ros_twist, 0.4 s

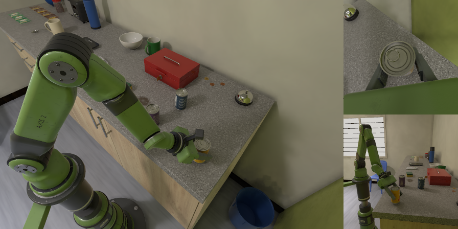R 498 59 49, 77 17 -62, 21 -98 0, 52. Camera 344 -263 603, 6 67 -74, 100 -7 2

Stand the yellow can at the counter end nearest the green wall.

twist: {linear: {x: -0.002, y: -0.001, z: -0.015}, angular: {x: 0.00, y: 0.00, z: 0.00}}
gripper: {position: 0.038}
